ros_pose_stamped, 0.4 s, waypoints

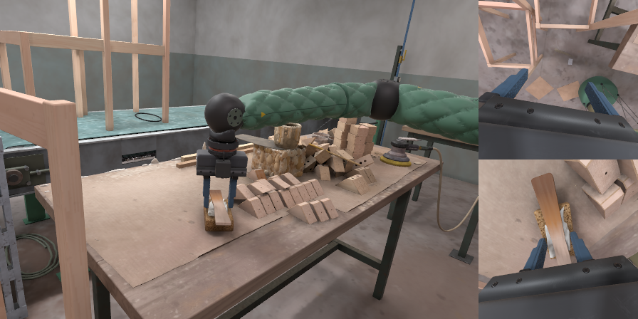R 759 224 799, 0 0 -100, -59 -81 0, 46. L 559 735 951, 0 0 -100, 0 -100 0, 110. Camera 260 684 1125, 66 -69 -31, -70 -71 8
right_pose: {position: {x: 0.7588, y: 0.2236, z: 0.7986}, orientation: {x: -0.951, y: 0.309, z: 0.000, w: 0.003}}
right_gripper: {position: 0.0462}
left_pose: {position: {x: 0.5589, y: 0.7353, z: 0.9507}, orientation: {x: 1.000, y: 0.002, z: -0.001, w: 0.001}}
left_gripper: {position: 0.1100}

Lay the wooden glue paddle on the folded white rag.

right_pose: {position: {x: 0.7544, y: 0.2200, z: 0.8401}, orientation: {x: -0.951, y: 0.309, z: 0.001, w: 0.002}}
right_gripper: {position: 0.0512}
left_pose: {position: {x: 0.5590, y: 0.7353, z: 0.9507}, orientation: {x: 1.000, y: 0.001, z: -0.001, w: 0.001}}
